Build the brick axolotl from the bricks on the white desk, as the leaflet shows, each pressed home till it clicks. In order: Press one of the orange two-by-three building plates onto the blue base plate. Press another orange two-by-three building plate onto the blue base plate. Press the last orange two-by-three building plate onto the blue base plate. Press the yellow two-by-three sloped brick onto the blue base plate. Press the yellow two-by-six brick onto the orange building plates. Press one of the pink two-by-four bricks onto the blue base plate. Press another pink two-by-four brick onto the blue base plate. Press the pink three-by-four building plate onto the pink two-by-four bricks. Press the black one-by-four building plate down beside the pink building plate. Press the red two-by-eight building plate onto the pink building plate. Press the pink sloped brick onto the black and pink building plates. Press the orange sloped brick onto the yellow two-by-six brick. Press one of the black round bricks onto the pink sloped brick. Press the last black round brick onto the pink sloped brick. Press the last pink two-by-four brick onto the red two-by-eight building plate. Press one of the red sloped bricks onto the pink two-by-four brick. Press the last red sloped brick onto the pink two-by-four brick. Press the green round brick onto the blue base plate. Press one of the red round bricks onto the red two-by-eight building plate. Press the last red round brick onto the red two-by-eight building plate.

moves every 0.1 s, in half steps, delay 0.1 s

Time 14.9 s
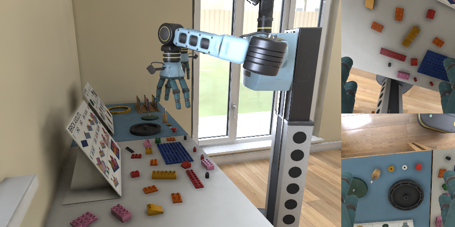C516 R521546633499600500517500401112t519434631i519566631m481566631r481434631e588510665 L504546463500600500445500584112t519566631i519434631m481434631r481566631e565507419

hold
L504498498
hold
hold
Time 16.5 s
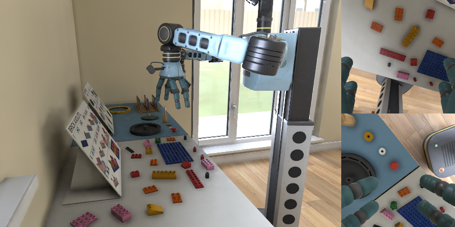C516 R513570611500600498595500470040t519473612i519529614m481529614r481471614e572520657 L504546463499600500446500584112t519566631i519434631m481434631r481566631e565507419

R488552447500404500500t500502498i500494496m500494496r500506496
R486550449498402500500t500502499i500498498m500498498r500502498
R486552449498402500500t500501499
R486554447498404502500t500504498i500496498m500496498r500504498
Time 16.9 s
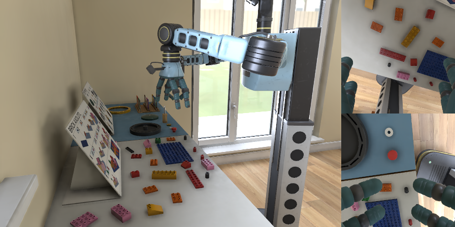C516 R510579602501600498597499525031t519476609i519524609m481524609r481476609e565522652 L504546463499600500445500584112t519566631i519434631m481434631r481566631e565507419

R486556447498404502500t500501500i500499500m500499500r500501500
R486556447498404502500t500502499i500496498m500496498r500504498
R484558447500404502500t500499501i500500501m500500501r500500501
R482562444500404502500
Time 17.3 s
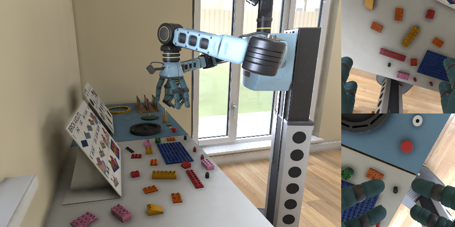C516 R507589593502600499569500573026t519479608i519521608m481521608r481479608e560526646 L504546463499600500446500584112t519566631i519434631m481434631r481566631e565507419

R479566440500404502500i500501501m500501501r500499501
R479570436498404502500
R479574436498412502500
R481574440498422502500
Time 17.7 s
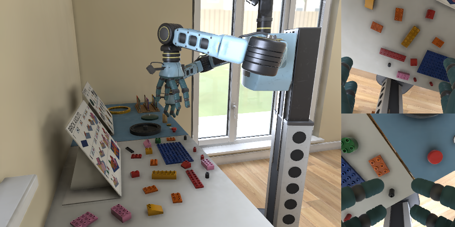C516 R503600583503600500520500598028t519478609i519522609m481522609r481478609e553531637 L504546463499600500446500584112t519566631i519434631m481434631r481566631e565507419

R487568455498444502500
R493558471498466502500
R498538486
R499518494
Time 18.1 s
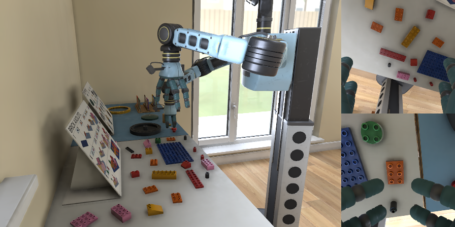C516 R501611575503600500489500599028t519478609i519522609m481522609r481478609e550535629 L504546463499600500446500584112t519566631i519434631m481434631r481566631e565507419

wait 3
R502500502
hold
R503500506
hold
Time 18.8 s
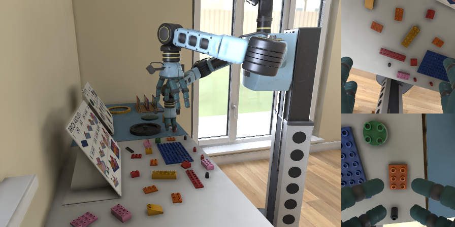C516 R501613575502600500488500599028t519478609i519522609m481522609r481478609e550536629 L504546463499600500445500584112t519566631i519434631m481434631r481566631e565507419

hold
R502500502
hold
hold
R504514502
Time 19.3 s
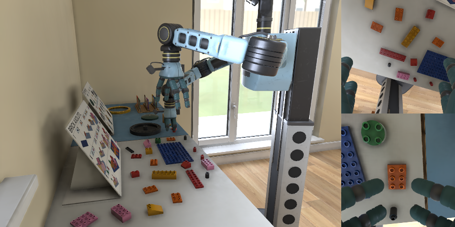C516 R501613575502600500488500599028t519478609i519522609m481522609r481478609e550536629 L504546463499600500445500584112t519566631i519434631m481434631r481566631e565507419

R506530499
R508544499500498502500
R508550497
R506546499
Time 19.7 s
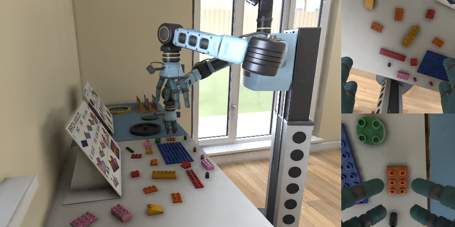C516 R501619575502600500487500599028t519478609i519522609m481522609r481478609e551538628 L504546463499600500445500584112t519566631i519434631m481434631r481566631e565507419

R504540500
R502528500
R502520500t500505500i500495500m500495500r500505500
R502512502
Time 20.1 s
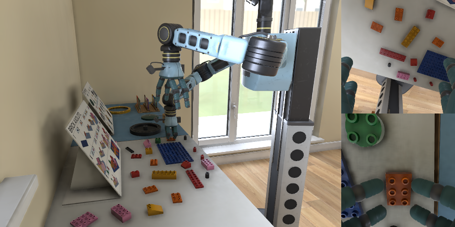C516 R502625575502600500487500599026t519479609i519521609m481521609r481479609e551541625 L504546463499600500446500584112t519566631i519434631m481434631r481566631e565507419

R502506502t500505500i500495500m500495500r500505500
R502504502t500505500i500495500m500495500r500505500
Rt500505500i500495500m500495500r500505500
R502502502t500501500i500499500m500499500r500501500
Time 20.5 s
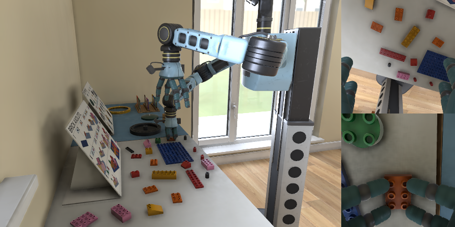C516 R502626575501600500487500599016t519484609i519516609m481516609r481484609e551541625 L504546463499600500445500584112t519566631i519434631m481434631r481566631e565507419

Rt500502498i500496497m500496497r500504497
R502500502
R504494502
R504486502i500496498
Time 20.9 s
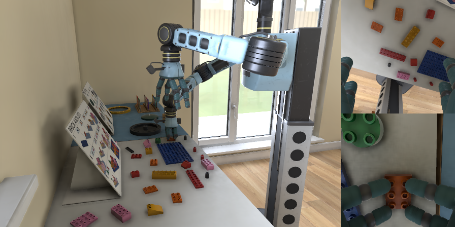C516 R502626575501600500487500599014t519485608i519515608m481515609r481485609e551541625 L504546463499600500445500584112t519566631i519434631m481434631r481566631e565507419

R502476502
R502470502t500503498i500495497m500495497r500505497
R502468502i500494497m500494496r500506496
R502470502t500504498
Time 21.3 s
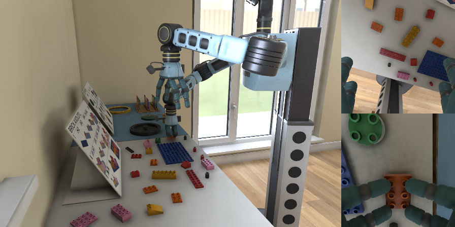C516 R502621575501600500487500599014t519485608i519515608m481515609r481485609e551539627 L504546463499600500446500584112t519566631i519434631m481434631r481566631e565507419

R502472502t500504497i500493495m500493495r500507495
R502480502i500492495m500492495r500508495
Rt500505497
Ri500491494m500491494r500509494
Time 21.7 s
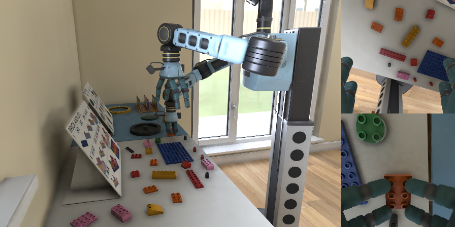C516 R502618575501600500487500599014t519485608i519515609m481515609r481485609e551538628 L504546463499600500445500584112t519566631i519434631m481434631r481566631e565507419

hold
Rt500506496i500490493m500490493r500510493
hold
R502494496
R503486490
R505480475500498500500
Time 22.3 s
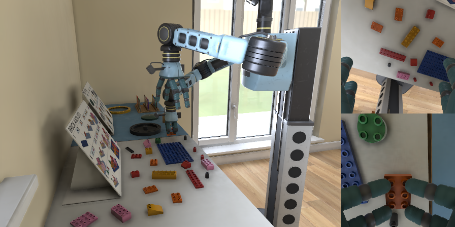C516 R502617574501600500487500599014t519485608i519515609m481515609r481485609e551537628 L504546463499600500446500584112t519566631i519434631m481434631r481566631e565507419

R507478459500496500500
R511480440502494500500
R518482424500492500500
R522484413500488500500
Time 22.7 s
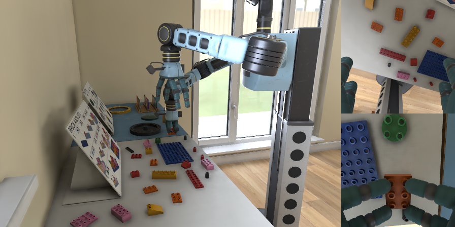C516 R503614565501600501484500599014t519485608i519515609m481515609r481485609e548537623 L504546463499600500445500584112t519566631i519434631m481434631r481566631e565507419

R524486407500488500500
R522492411500488500500
R519502421500492500500
R516512442498494500500
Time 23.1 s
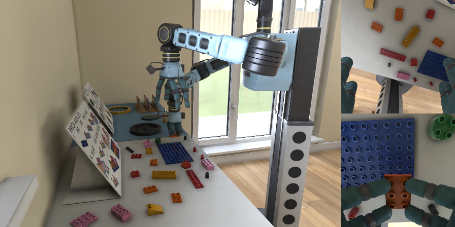C516 R507613550502600501478499598014t519485608i519515609m481515609r481485609e545538613 L504546463499600500445500584112t519566631i519434631m481434631r481566631e565507419

R510522465
R506530483
R503538494
R502538498
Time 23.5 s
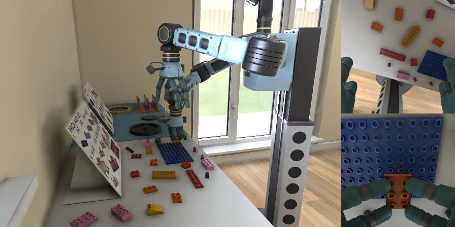C516 R508617546502600500476500597014t519485608i519515609m481515609r481485609e546540609 L504546463499600500446500584112t519566631i519434631m481434631r481566631e565507419

R500532500
R500520502
hold
hold
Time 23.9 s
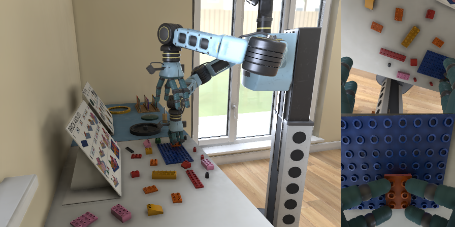C516 R508622545502600500476500597014t519485608i519515609m481515609r481485609e546542607 L504546463499600500446500584112t519566631i519434631m481434631r481566631e565507419

hold
R502500502
hold
R502500500
R502500498502498500500
R502502496504498500500
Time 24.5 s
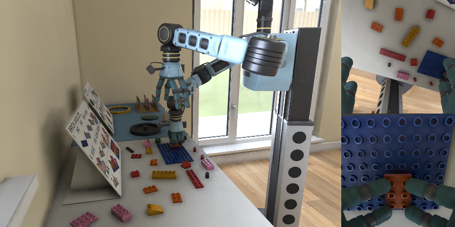C516 R508622545502600500476500597014t519485608i519515609m481515609r481485609e546542607 L504546463499600500445500584112t519566631i519434631m481434631r481566631e565507419

R502506496
R502510498502498500500
R504508500
R506506499
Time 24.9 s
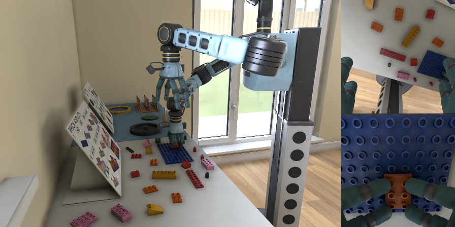C516 R508623545502600502475498597014t519485608i519515608m481515609r481485609e546542605 L504546463499600500445500584112t519566631i519434631m481434631r481566631e565507419

R506504501
R509504505
hold
R503504508
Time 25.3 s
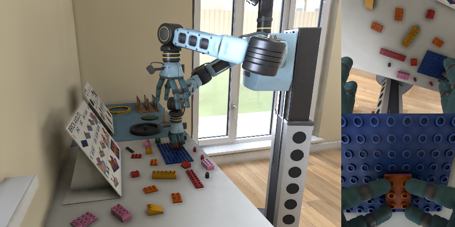C516 R508623545502600502475498597014t519485608i519515608m481515609r481485609e546542605 L504546463499600500445499584112t519566631i519434631m481434631r481566631e565507419

R500504504
hold
R500508502
R502514504
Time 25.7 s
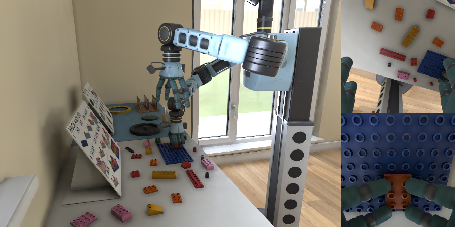C516 R508623545502600502475498597014t519485608i519515608m481515609r481485609e546542605 L504546463499600500445499584112t519566631i519434631m481434631r481566631e565507419

R502520504
R502524504
R502530504
R500534504
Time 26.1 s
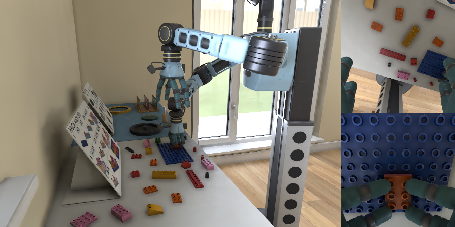C516 R508623545501600502475499597014t519485607i519516607m481516608r481485607e546543605 L505546463499600500446499584112t519566631i519434631m481434631r481566631e565507419

R500534504
R502532504
R502522504
R503512506
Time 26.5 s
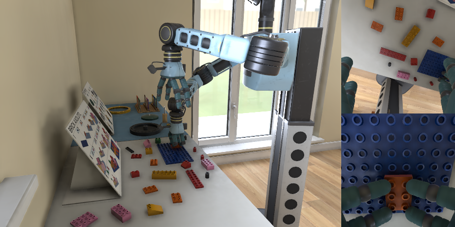C516 R508624545501600502475499597015t519485606i519516606m481516607r481485607e547543605 L505546463499600500446499584112t519566631i519434631m481434631r481566631e565507419

R501506506
R500504504
R500504504
R500504504
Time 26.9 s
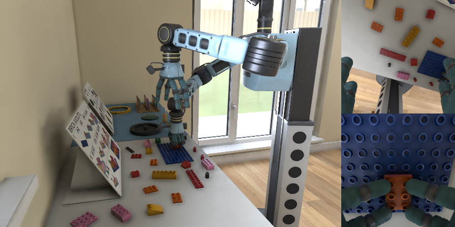C516 R508623545501600502475499597014t519485607i519515607m481515608r481485608e546543605 L504546463499600500445499584112t519566631i519434631m481434631r481566631e565507419

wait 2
R500502504500502500500
hold
R498502502
R498504502
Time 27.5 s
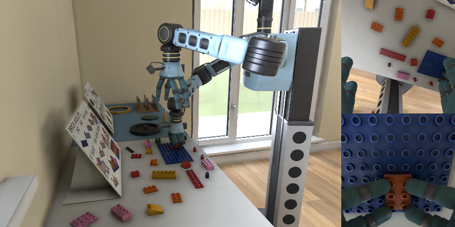C516 R508623545502600502476498597014t519485608i519515608m481515608r481485608e546543605 L504546463499600500445500584112t519566631i519434631m481434631r481566631e565507419

R498502502
R500504504
hold
R502504504
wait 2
R502508502
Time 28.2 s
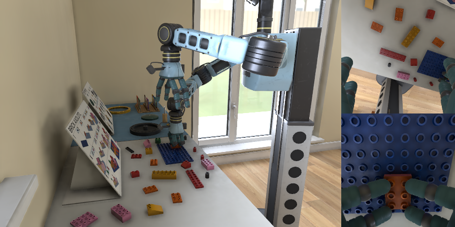C516 R508623545502600502476499597014t519485608i519515608m481515608r481485608e546542605 L504546463499600500445500584112t519566631i519434631m481434631r481566631e565507419

R502514502
R502520502
R502526502
R502528502
R502532504
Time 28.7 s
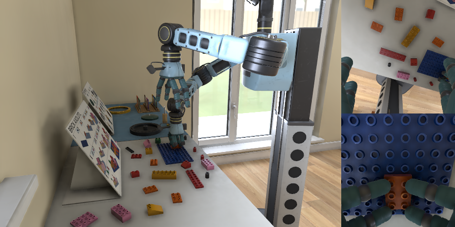C516 R508624545501600502476499597014t519485607i519516607m481516608r481485607e547543605 L505546463499600500446499584112t519566631i519434631m481434631r481566631e565507419

hold
hold
R502520504
R502510504
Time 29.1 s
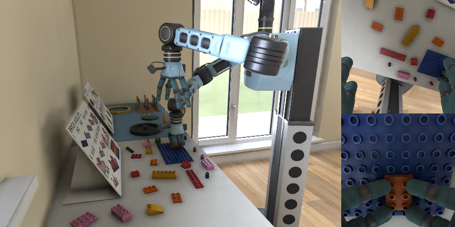C516 R508625545501600502476499597015t519485606i519516606m481516607r481485607e547543604 L505546463499600500446499584112t519566631i519434631m481434631r481566631e565507419

R502504504
R502500504
R502498504
hold
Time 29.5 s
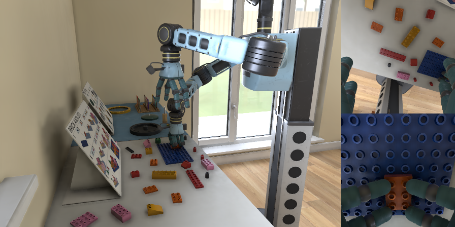C516 R508624545501600502476499597014t519485607i519516607m481516608r481485608e546543605 L504546463500600500445500584112t519566631i519434631m481434631r481566631e565507419

hold
hold
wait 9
R502500502498500500500t500503498i500495497m500494497r500506497 L496496498t500488500i500512500m500512500r500488500
Rt500500499i500500499m500501500r500501500 L489498495
